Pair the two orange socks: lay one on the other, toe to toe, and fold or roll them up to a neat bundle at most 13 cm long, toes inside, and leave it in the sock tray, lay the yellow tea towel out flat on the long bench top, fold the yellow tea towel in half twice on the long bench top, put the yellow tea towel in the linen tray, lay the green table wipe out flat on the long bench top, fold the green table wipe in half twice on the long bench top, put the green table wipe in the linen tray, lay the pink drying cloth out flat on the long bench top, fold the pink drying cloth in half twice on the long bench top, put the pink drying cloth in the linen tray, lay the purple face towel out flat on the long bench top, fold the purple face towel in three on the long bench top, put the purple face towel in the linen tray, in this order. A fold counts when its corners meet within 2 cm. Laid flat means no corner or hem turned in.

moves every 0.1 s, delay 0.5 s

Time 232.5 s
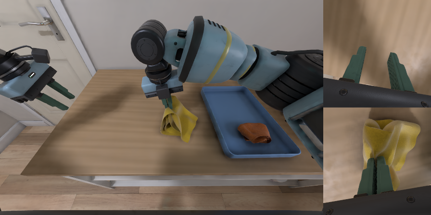C549 R506574316525597501597475503003e567532298 L423565315525596514500514401036e362530249 E500549

R485513500500500497500
R484513500500500497500
R484513500500500498500
R485512500501500498500
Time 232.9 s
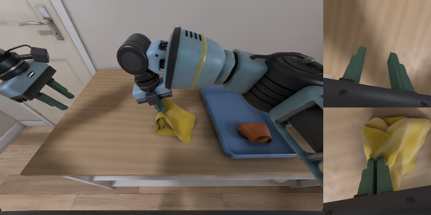C549 R499580316529596501596471503003e559533298 L423565315525596514500514401036e362530249 E500549

R485511500501500498500
R484511500500500498500
R483511500500500498500
R485510500
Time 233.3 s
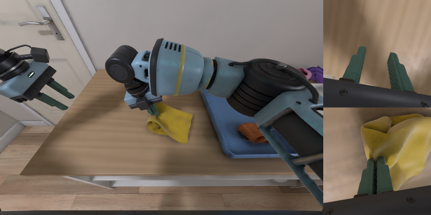C549 R493585316533595501595467503003e551535297 L423565315525596514500514401036e362530249 E500549

R490506500
R495503500500500499500
R497502500
hold
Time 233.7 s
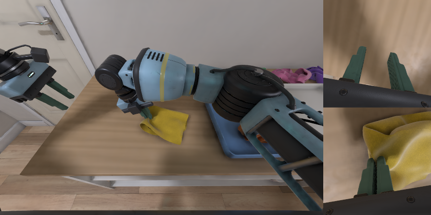C549 R486590316536593501593464503003e542538295 L423565315525596514500514401036e362530249 E500549

hold
hold
R500501501500500500509
R499501501500500501521
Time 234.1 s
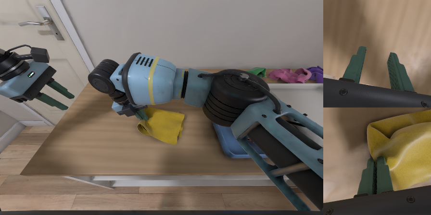C549 R483591316537593501593463503003e537539294 L423565315525596514500514401036e362530249 E500549

R497501500500500503500
R495499500500500506512
R493496500500500508500e508494503
R492494500500500508504
R492488500500500505500e502486500
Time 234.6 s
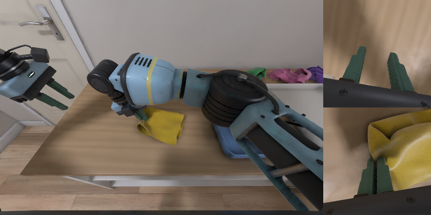C549 R483591316537593501593463503020e537539294 L423565315525596514500514401036e362530249 E500549

R494483500500499503500
R500480499500497503500e507481500
R507480499499494504504
R513478499499490507500
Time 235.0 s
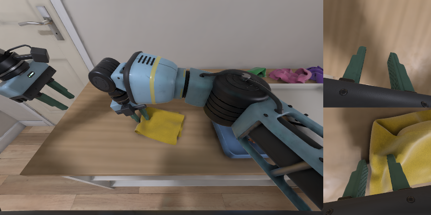C549 R480589316527596501596473503036e540537294 L423565315525596514500514401036e362530249 E500549

R517479497498487508500
R520481497498485506500
R520487496498484504500
R521491495498483503500e529496502
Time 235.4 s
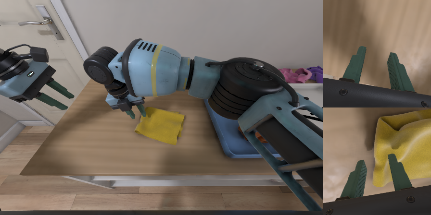C549 R480582316522598502597478507040e543531295 L423566315525596514500514401036e362530249 E500549

R522493494498483503500
R523494493498483503500
R523494493498483503500
R523496494498482503500
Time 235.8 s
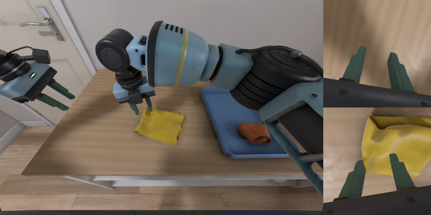C549 R487575315513599503596487526040e557529297 L423566315525596514500514401036e362530249 E500549

R522497494498482503504
R521497494498483502500
R521497495498483502500
R519499497499483501500
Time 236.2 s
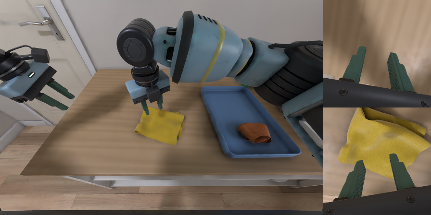C549 R497571312507600503586492550040e570528297 L423565315525596514500514401036e362530249 E500549

R519500499500483500500e518500496
R518501500501483500500
R519501499501482500500
R519500499501482499500
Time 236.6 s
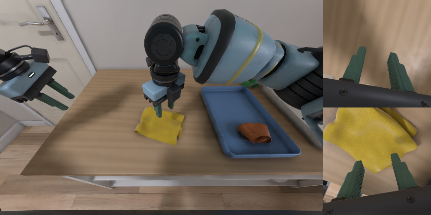C549 R508570309501600502568498573044e581530296 L423565315525596514500514401036e362530249 E500549

R519501500501483499500
R518501500502483499500
R517502500502483499500
R516503500502483499500
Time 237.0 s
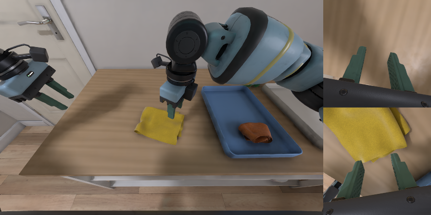C549 R516569308500600503546497589044e590530294 L423564315525596514500514401036e362530249 E500549

R515504500501483499500e515501493
R512504500501487499500
R508503501501491500500
hold
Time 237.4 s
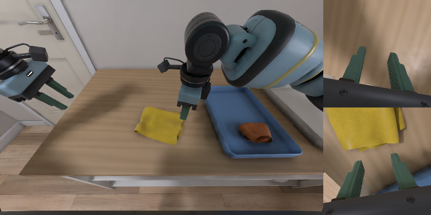C549 R523569308501600505525495597044e597532291 L423564315525596514500514401036e362530249 E500549

hold
hold
hold
R498504505499502500493
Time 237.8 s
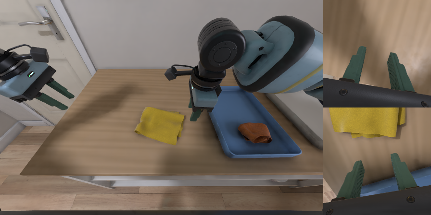C549 R529572309500600508502492600044e602533289 L423565315525596514500514401036e362530249 E500549

R495508511498503500479
R492512515498505500500
R490516517498507500481
R491520515497508500500
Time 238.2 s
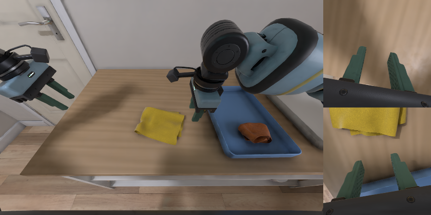C549 R529572309500600508501492600044e602533289 L423565315525596514500514401036e362530249 E500549

R493522511497508500491
R496524507498506500500
R498525503499504500500
R499520501
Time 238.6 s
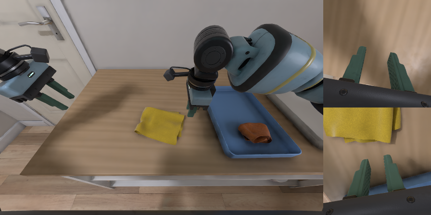C549 R526577315500600504508496600009e598536291 L423565315525596514500514401036e362530249 E500549

R499513501500501501500
R500508500
R501507500e501500499
R501506500
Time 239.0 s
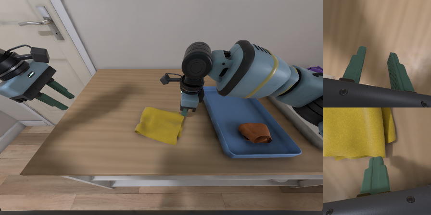C549 R524587318501600501517499598000e595541292 L423565315525596514500514401036e362530249 E500549

R501506500
R501506499
R501505500
R501504501500498500500
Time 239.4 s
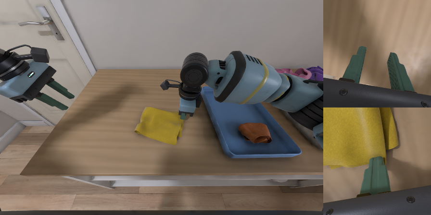C549 R524592318500600500518500598000e595544292 L423565315525596514500514401036e362530249 E500549

R501503503500497499500
R501503506500496499500
R501503508500495500500
R500503508500495500500
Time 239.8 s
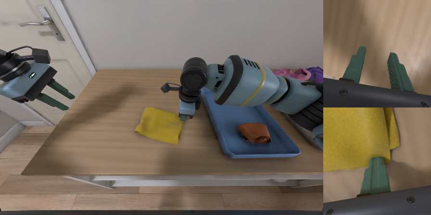C549 R524594318500600501518499598000e596545292 L423565315525596514500514401036e362530249 E500549

R500504508500494500500
R500504508500494499500
R500503508500495499500
R500503508500495500500
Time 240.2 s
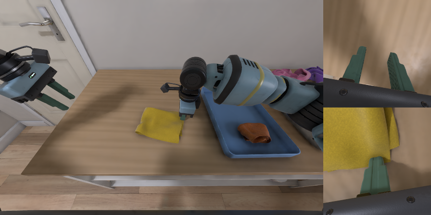C549 R525594321500600501512499599000e595545292 L423565315525596514500514401036e362530249 E500549

R500503508500495500500
R500503507500496500500
R500502505500497499500
R500496502
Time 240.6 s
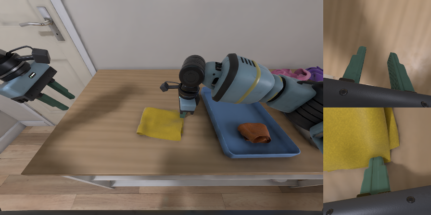C549 R525594324500600500503500600000e594545293 L423565315525596514500514401036e362530249 E500549

R501489501
R503480499501500500500
R505474497
R505473495502501500500e508484498
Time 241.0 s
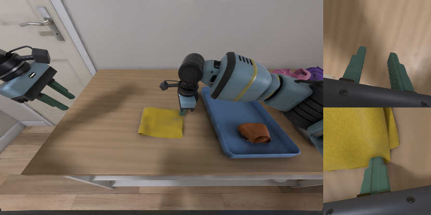C549 R525594326500600500498500600000e593545293 L423565315525596514500514401036e362530249 E500549

R505473494503502500500
R507474494504502500500
R508475493503501500500
R508483494502501500500
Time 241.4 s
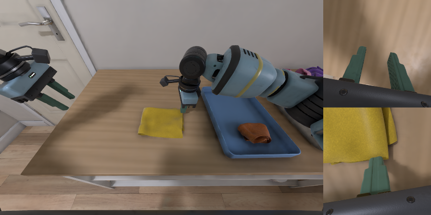C549 R526587326500600501497499600000e594541293 L423565315525596514500514401036e362530249 E500549

R505489496
hold
R500499499500500500500
R500500500
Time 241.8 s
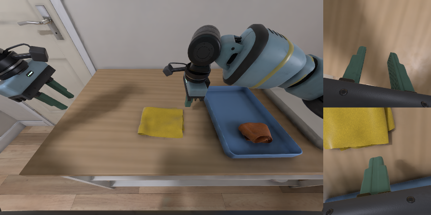C549 R529573322500600506500494600000e598534291 L423564315525596514500514401036e362530249 E500549

hold
R500501500500500500514
R497505497499500500510
R495511493499499500524
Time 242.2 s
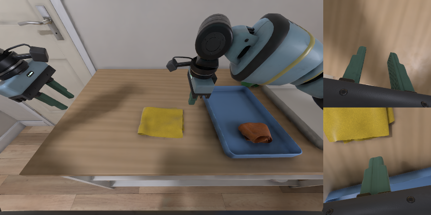C549 R530571321500600507500493600000e599533290 L423564315525596514500514401036e362530249 E500549

R492516490498498500500
R491518489497498500530
R492520491497497500500
R494522493497497500510e497509501
R497524495498498500500
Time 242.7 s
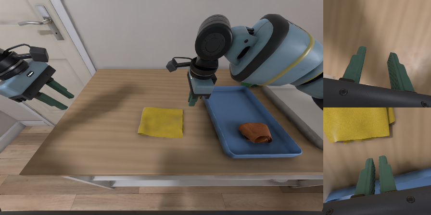C549 R529573321500600506500494600010e599534290 L423564315525596514500514401036e362530249 E500549

R499523498498499500500
R500519499
R500513500
R500508500
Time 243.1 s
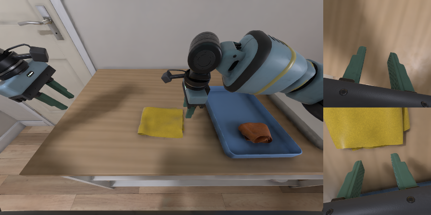C549 R526581316500600503496497600049e597538291 L423564315525596514500514401036e362530249 E500549

R500506500
R500506500
R500506501
R500505501
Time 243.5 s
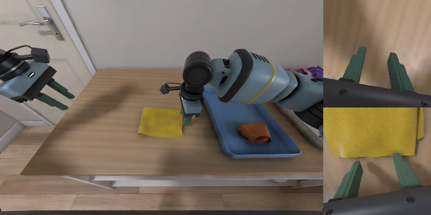C549 R525591316500600500495500600050e597543291 L423565315525596514500514401036e362530249 E500549

R500505500
hold
hold
R501504501499499500506
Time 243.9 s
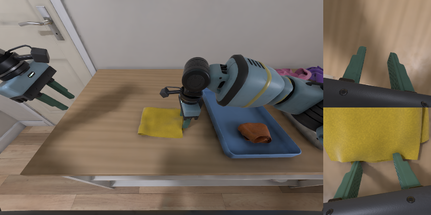C549 R525593316500600500495500600050e597545291 L423565315525596514500514401036e362530249 E500549

R500505502499499500511
R500505503
R500505503499500499506
R500505503
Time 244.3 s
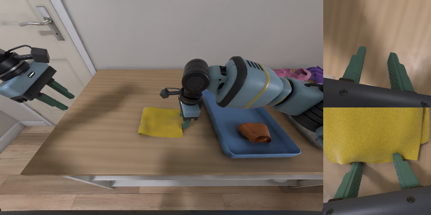C549 R525594316500600501495499600049e597545291 L423565315525596514500514401036e362530249 E500549

R501505503499500499505
R501505503
R500504503499500500506
R500504504
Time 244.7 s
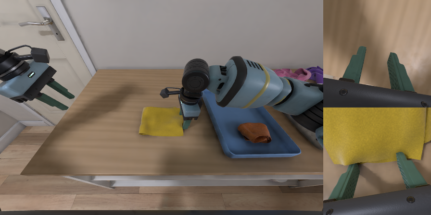C549 R525594317499600501494499600065e597545291 L423565315525596514500514401036e362530249 E500549

R500504504499500499505
R500504503
R500504503
hold
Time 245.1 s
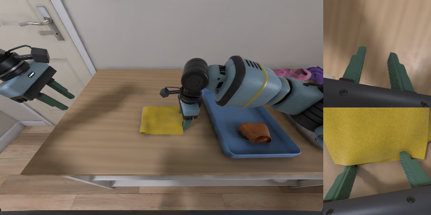C549 R525594318499600502494498600076e596545292 L423565315525596514500514401036e362530249 E500549

hold
hold
R501497501
R501489501
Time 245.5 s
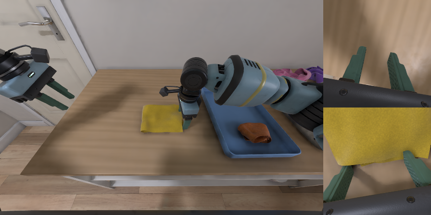C549 R525594319500600502493498600080e596545292 L423565315525596514500514401036e362530249 E500549

R500480501
R499475500500501500510e500484501
R502474498502502500500
R506474496503503500514
R509474494503504500500
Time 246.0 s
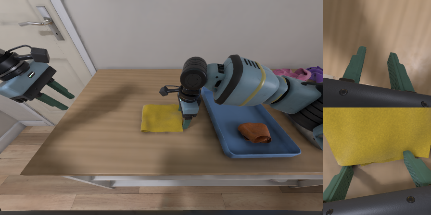C549 R525593320500600501494499600081e596544292 L423565315525596514500514401036e362530249 E500549

R510475494503504500500
R508481495502502500500
R505489496501501500500
R503496498501501500500
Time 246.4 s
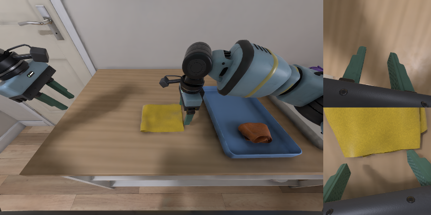C549 R526582319500600503496497600097e597537291 L423565315525596514500514401036e362530249 E500549

R501499500
hold
hold
R504497500500500502500 L507500499499496500500
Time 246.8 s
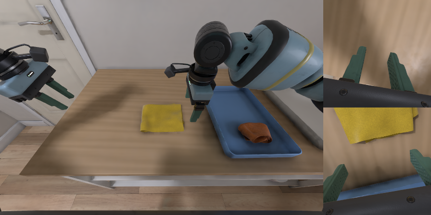C549 R529572316500600507500493600100e600533290 L423565315525596514500514401036e362530249 E500549

R508495501501501505495 L515500498498491501500
R512493502501503508500 L522500497497488502500
R514491502501503509500 L526501496496485502500
R515490502502503510500 L528502497496484502500
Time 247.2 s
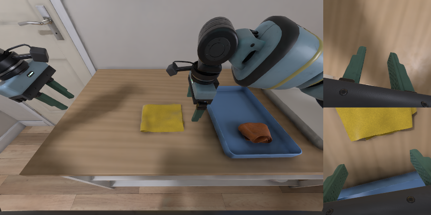C549 R530572316500600508501492600100e600533289 L423565315525596514501514401036e362530249 E500549

R514490502502502510494 L528501497496484502500
R514491502502502510500 L528501497496483502500
R513491502501503510500e521501483 L528502497496483502500e517489521
R513492502501503510500 L529502498496484501500
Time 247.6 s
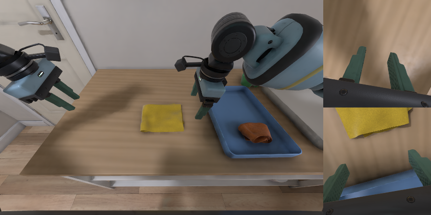C549 R534569317490599509505491599095e608534285 L431565314521597514517510402036e365528254 E500549

R512491503502503510493 L530502498496484501500
R511492503502503510500 L531503497496483502500
R510492504502503509497 L531503497496483502500
R510492504502503509500 L532503497496484502500e527489522
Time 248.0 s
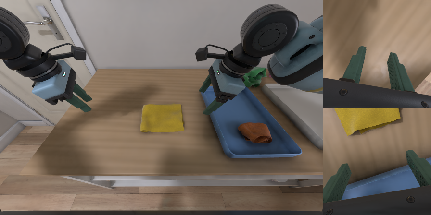C549 R540565318476596512510490599089e618536278 L444566313514598512541505409036e372525264 E500549

R509491503501503510495 L533504498496484501500
R509490503501503511500 L535503498497483501500
R508489504502503512495 L535505497497483501500
R508490504502503512500 L536506496498483501500
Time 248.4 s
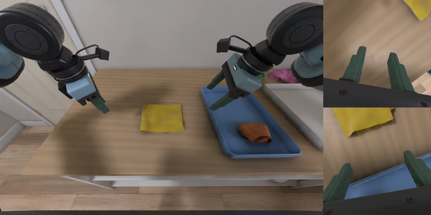C549 R545562319463591517516488598079e625538271 L457567312509599510562502422036e382521274 E500549

R507490504502503511495 L538507496498483500500e534494517
R507490505502504511500 L540508497498484500500
R507490505502504512495 L541510498498484501500
R507491505502503512500 L540511498498483501500e540497513
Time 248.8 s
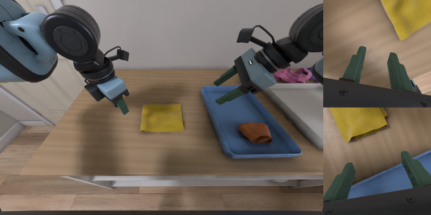C549 R549557321448583521523490597069e631540265 L474569310504600506582500442036e395517283 E500549

R506492505502503511496 L538511498498483500500
R505491504502503511500 L536512498498483500500
R504491504502503512494 L534515498498483501500
R504491506503504512500 L531515499499484501500
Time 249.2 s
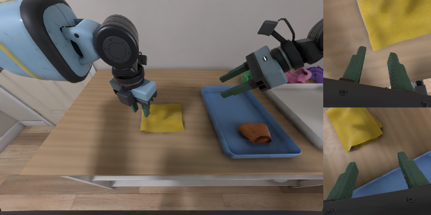C549 R552553323437573526529491595059e635542258 L489572309502600504592499461036e412516291 E500549

R502492506503504512491 L528515499499485500500
R500492507502504513500 L522520499499491500500e523508503
R499493507502504515500e504503489 L518525499
R500494506502503512500 L513522500
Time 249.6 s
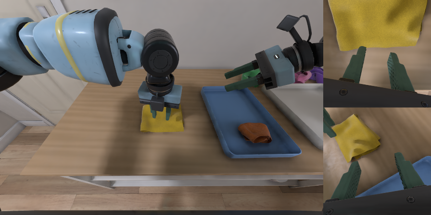C549 R554550324427561531535494594049e638544252 L505578308500600501599500486036e428517295 E500549

R501496504502502508500 L508515500
R500499502501502504500 L503513500
L501511500
L500510500
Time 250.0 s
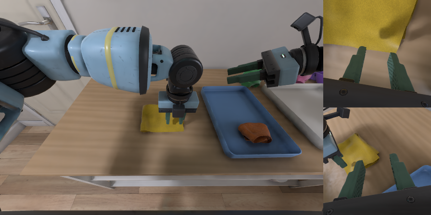C549 R554547328418542539542498591040e640546248 L516588308499600499600501500036e439521296 E500549

R500500500 L500509500
L500506501
hold
hold
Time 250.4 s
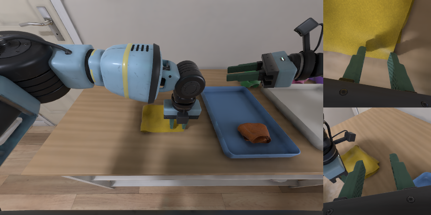C549 R555546329417538541544499590040e641547246 L517594308499600499600501500036e442525297 E500549

hold
hold
L499503500500500499494
L499502501500500499490
L499502501
